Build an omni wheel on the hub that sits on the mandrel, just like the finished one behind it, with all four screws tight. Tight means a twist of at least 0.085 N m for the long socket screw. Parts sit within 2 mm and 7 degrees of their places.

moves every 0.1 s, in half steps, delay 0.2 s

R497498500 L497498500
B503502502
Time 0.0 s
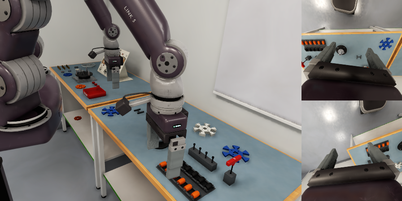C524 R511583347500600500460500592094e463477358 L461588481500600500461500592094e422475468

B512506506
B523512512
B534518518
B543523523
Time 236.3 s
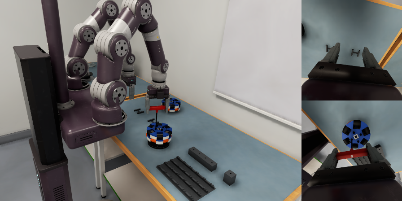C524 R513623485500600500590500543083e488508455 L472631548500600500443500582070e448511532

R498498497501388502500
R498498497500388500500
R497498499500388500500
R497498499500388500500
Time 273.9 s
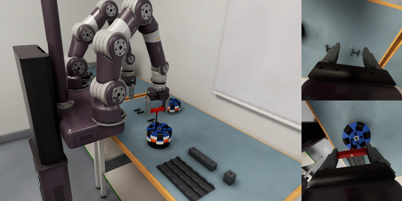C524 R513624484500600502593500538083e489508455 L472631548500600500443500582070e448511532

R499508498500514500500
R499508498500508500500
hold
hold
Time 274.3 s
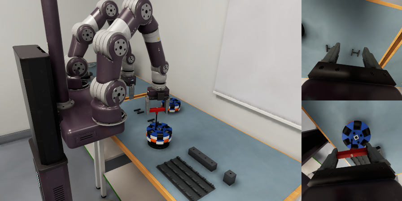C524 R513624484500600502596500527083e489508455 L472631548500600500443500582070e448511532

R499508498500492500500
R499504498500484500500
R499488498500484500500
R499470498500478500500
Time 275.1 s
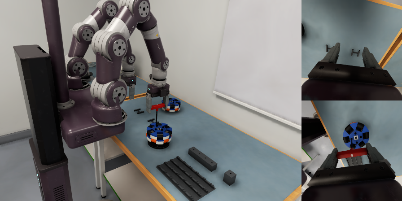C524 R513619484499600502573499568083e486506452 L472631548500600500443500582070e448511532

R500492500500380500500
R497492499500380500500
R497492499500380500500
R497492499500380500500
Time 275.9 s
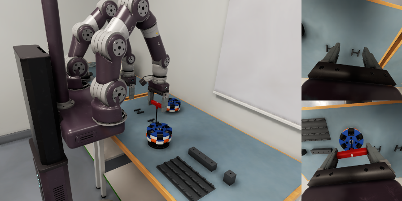C524 R513617485499600498418500557083e485506452 L472631549500600500443500582070e448511532

R499492498500380500500
R497494499500388500500
R497496499500430500500
R499498498500474500500
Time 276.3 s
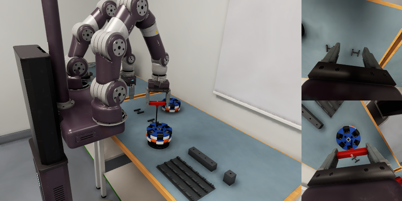C524 R513615485500600498404500473083e484505452 L472631548500600500443500582070e448511532

hold
hold
hold
hold
hold
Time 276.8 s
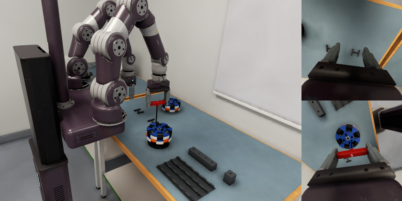C524 R513615485501600498407500463083e484505452 L472631549500600500443500582070e448511532

hold
hold
R498498497
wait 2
R499498498500498500500
hold
R499512498
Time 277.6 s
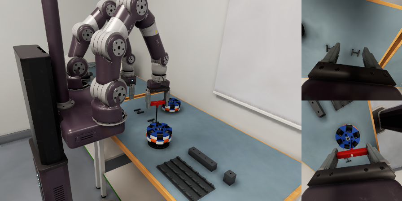C524 R513615485501600498407500462083e484505452 L472631548500600500443500582070e448511532

R499536494
R498544492
R498526497
R499510498
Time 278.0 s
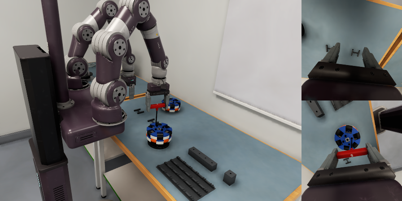C524 R513622484500600497408499462083e487508455 L472631549500600500443500582070e448511532

R498504497
R498504497
R497504499
R498504501
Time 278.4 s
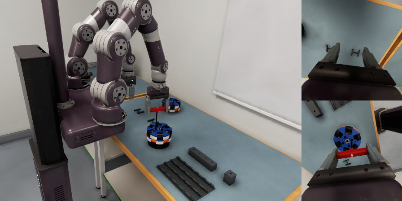C524 R513624484501600498408500462083e488508456 L472631548500600500443500582070e448511532

R499504498
R499504498500514500500
R499506498500544500500
R497506499500566500500
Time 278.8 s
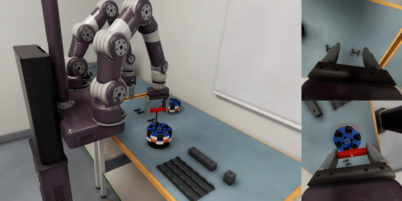C524 R513624484501600498406500465083e488509456 L472631548500600500443500582070e448511532

R497508499500574500500
R497508499500566500500
R499508498500548500500
R499508498500530500500
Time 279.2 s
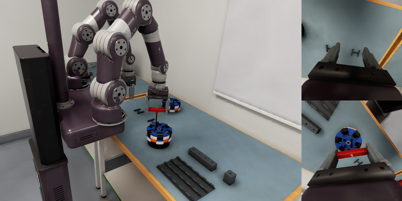C524 R513624484500600497401500514083e489509456 L472631548500600500443500582070e448511532

R499508498500520500500
R498508497500512500500
hold
hold
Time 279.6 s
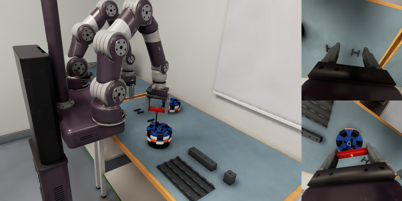C524 R513624484499600497405500530083e489509456 L472631548500600500443500582070e448511532

R499508498500524500500
R499508498500544500500
R498508497500544500500
R498508497500532500500
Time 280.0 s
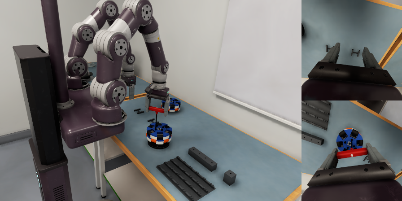C524 R513624484499600498411500545083e489509456 L472631548500600500443500582070e448511532

R496508498500522500500
R496508498501514502500
hold
R499508498501502502500
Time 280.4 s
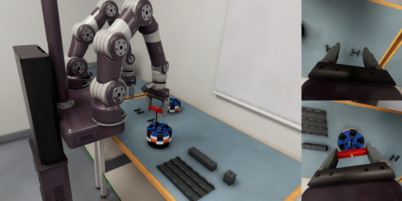C524 R513624484499600498420500560083e489509456 L472631548500600500443500582070e448511532

hold
hold
R496508498500524500500
R496508498500546500500
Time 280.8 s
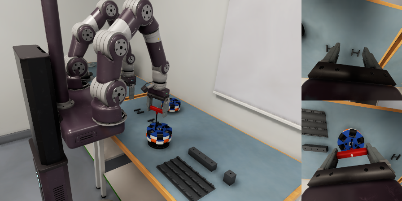C524 R513624484498600498421500561083e489509456 L472631548500600500443500582070e448511532

R496508498500544500500
R497508499501532502500
R497508499501520502500
R496508498501514502500
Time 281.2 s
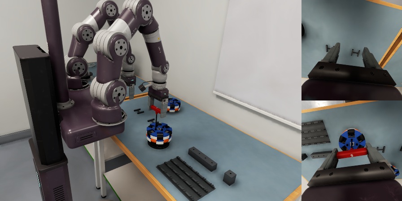C524 R513624484498600499441500581083e489509456 L472631548500600500443500582070e448511532

hold
hold
R497508499501524502500
R497508499501546502500
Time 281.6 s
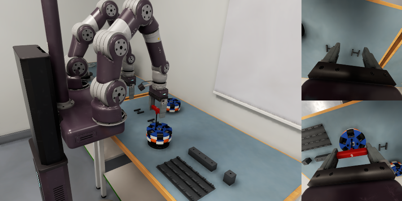C524 R513624484498600499446500584083e489509456 L472631548500600500443500582070e448511532

R497508499500544500500
R497508499500532500500
R497508499501520502500
R498508497501514502500
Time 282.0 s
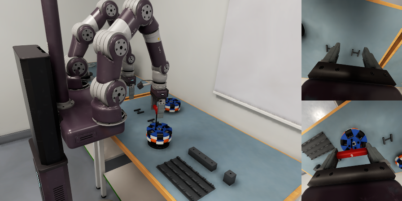C524 R513624484498600499472501596083e489509456 L472631548500600500443500582070e448511532

R496508498503508501500
hold
R497508499
hold
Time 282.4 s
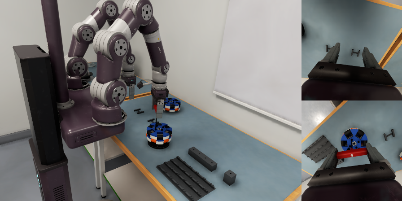C524 R513624484499600500478500598083e489509456 L472631548500600500443500582070e448511532

hold
R497508499501492502500
R497504499501486502500
R497488499501484502500
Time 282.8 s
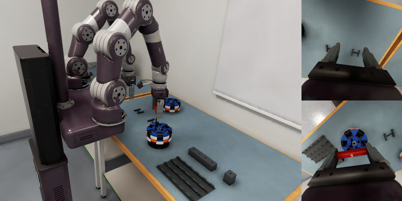C524 R513624484498600500476500597083e489509456 L472631548500600500443500582070e448511532

R497470499501478502500
R498470501500444500500
R498486501500408500500
R501496502500392500500
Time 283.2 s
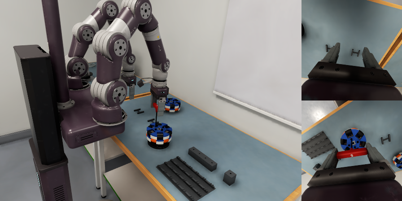C524 R513620485498600499454500589083e487507453 L472631549500600500443500582070e448511532

R502498503500390500500
R502496503500388500500
R499496503500388500500
R499496503500388500500
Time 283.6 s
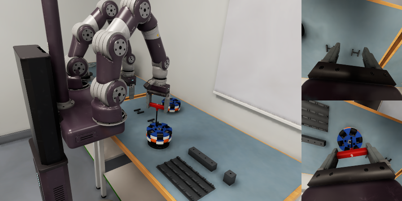C524 R514620486499600498404500527083e487507454 L472631549500600500443500582070e448511532

R499496503500388500500
R501498502500390500500
R501498502502396499500
R499498503502434499500
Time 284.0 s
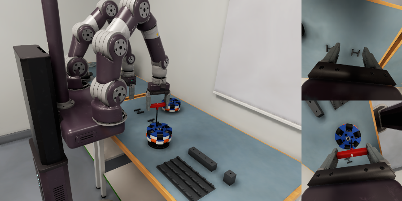C524 R514619486501600497415499447083e486507455 L472631548500600500443500582070e448511532

R497498499500476500500
R499498498
hold
R499498498500500500500
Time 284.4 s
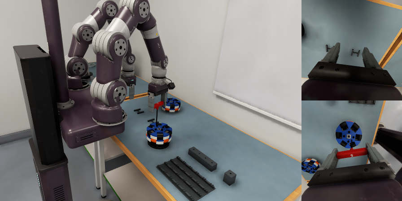C524 R514619487502600498434500424083e486507455 L472631548500600500443500582070e448511532

hold
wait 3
R496512489
R494522481
R496518484
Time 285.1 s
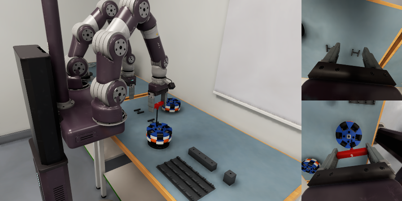C524 R514619487502600498435500424083e486507455 L472631548500600500443500582070e448511532

R498508492
R498506497
R499504498
R499504498
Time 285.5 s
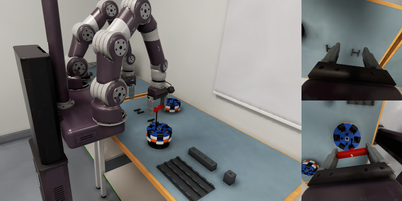C524 R513623484502600498434500424083e487508455 L472631548500600500443500582070e448511532

R499504498
R499504498
R497506499500504500500
R497506499500530500500
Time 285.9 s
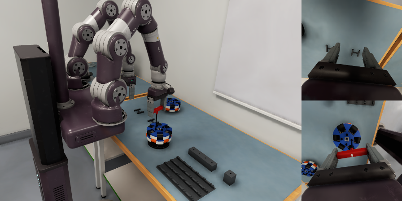C524 R513624484502600498434499424083e488509456 L472631548500600500443500582070e448511532

R497508499503558501500
R497508499503572501500
R499508498500572500500
R500510500500556500500
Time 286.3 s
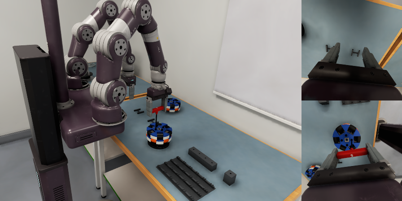C524 R513624484501600498416500446083e488509456 L472631548500600500443500582070e448511532

R499510498500538500500
R499510498500524500500
R499510498500514500500
hold
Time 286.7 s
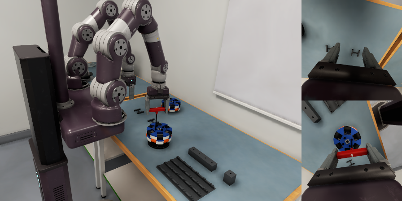C524 R513624484500600498402500479083e488509456 L472631548500600500443500582070e448511532

hold
R498508497502524499500
R498508497502546499500
R499508498500544500500
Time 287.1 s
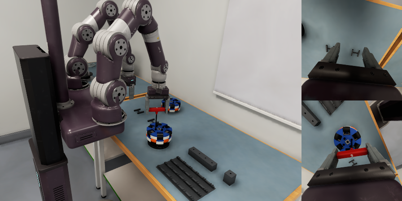C524 R513624484500600498401500485083e488509456 L472631548500600500443500582070e448511532

R498508497498532501500
R498508497498522501500
R498508497500514500500
R498508497501508502500
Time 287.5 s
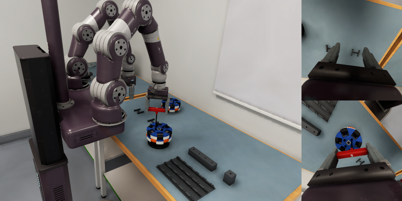C524 R513624484500600498401500514083e488509456 L472631549500600500443500582070e448511532

hold
hold
R496508498498500501500
hold
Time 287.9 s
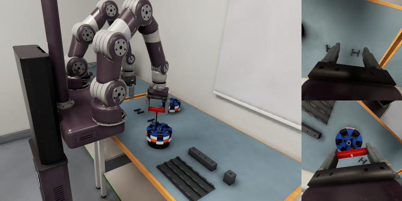C524 R513624484499600499402500518083e489509456 L472631548500600500443500582070e448511532

hold
R498506497500524500500
R496506498500544500500
R496506498498542501500
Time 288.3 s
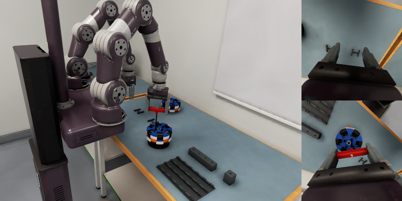C524 R513624484500600498402500520083e488509456 L472631548500600500443500582070e448511532

R496508498499532503500
R498508497501522502500
R496508498501514502500
R496508498500508500500
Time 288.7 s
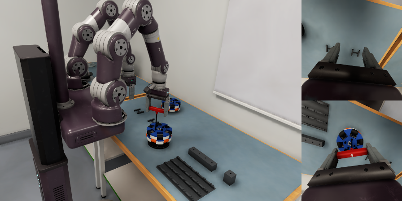C524 R513624484499600498412500547083e489509456 L472631548500600500443500582070e448511532

hold
hold
R496506498499524503500
R496506498499544503500
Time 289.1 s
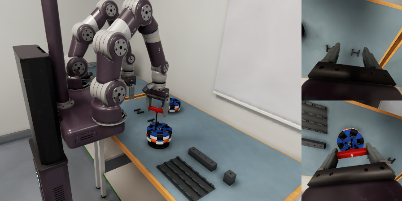C524 R513624484500600499414500551083e488509456 L472631548500600500443500582070e448511532

R496506498501544502500
R496508498501532502500
R496508498501522502500
R496508498499514503500
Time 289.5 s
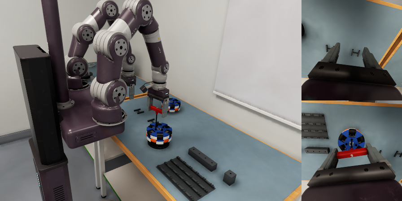C524 R513624484499600499431500573083e489509456 L472631548500600500443500582070e448511532

R496508498499508503500
hold
hold
R496506498501492502500
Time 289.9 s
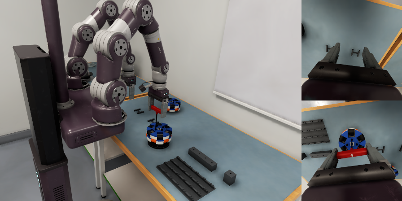C524 R513624484499600499437500577083e489509456 L472631548500600500443500582070e448511532

R496504498501484502500
R496486498500484500500
R496468500500480500500
R498466501500454500500
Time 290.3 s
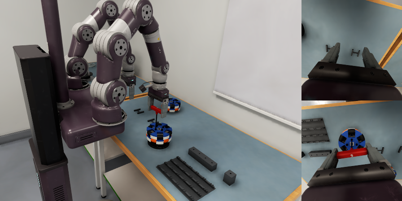C524 R513624484499600499431500573083e488509455 L472631548500600500443500582070e448511532

R497476499498424501500
R498484501500410500500
R498486501500406500500
R498486501500406500500
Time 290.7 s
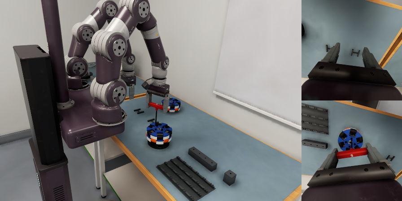C524 R513618484499600498408500539083e485506453 L472631548500600500443500582070e448511532

R496486500500414500500
R497490499500446500500
hold
hold
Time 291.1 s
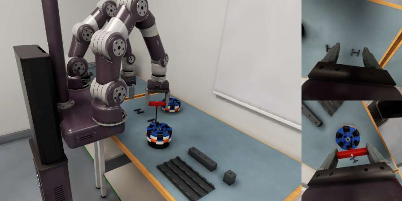C524 R512616485500600498403500475083e484505452 L472631548500600500443500582070e448511532

hold
R497498499500500500500
hold
hold
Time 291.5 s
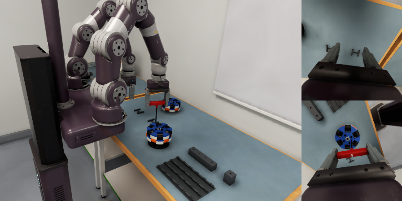C524 R513616485500600498404500472083e484505452 L472631549500600500443500582070e448511532

hold
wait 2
R501524495503500501500
R504546491504500500500
R502538492504500500500
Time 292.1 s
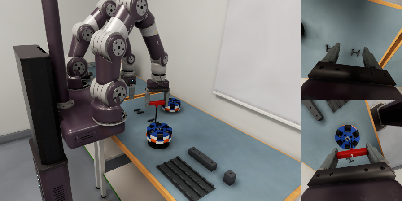C524 R513616485500600498404500472083e485506452 L472631549500600500443500582070e448511532

R500516496
R498506497
R496504498
R497504499
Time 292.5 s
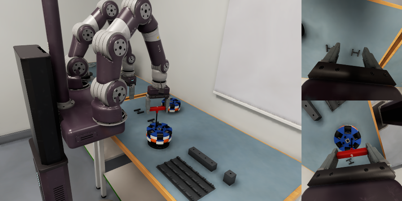C524 R513623484500600500404500472083e488508454 L472631549500600500443500582070e448511532

R499506498
R499506498
R499504498500504500500
R497504499500530500500
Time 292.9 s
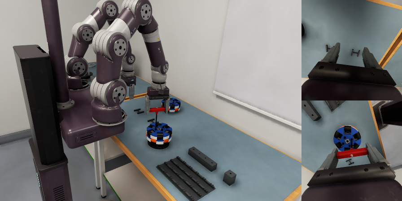C524 R513624484500600500404500472083e488509455 L472631549500600500443500582070e448511532

R497504499500560500500
R497506499500574500500
R497506499500572500500
R497506499500554500500
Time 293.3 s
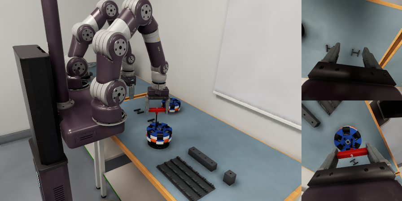C524 R513624484500600500400500501083e488509455 L472631548500600500443500582070e448511532

R497506499500536500500
R497506499500522500500
R497506499501514502500
R499506498501508502500
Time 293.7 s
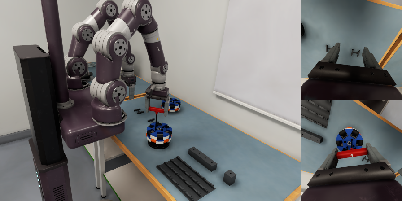C524 R513624484500600500407501536083e488509456 L472631548500600500443500582070e448511532

hold
hold
R497506499500524500500
R497506499500544500500
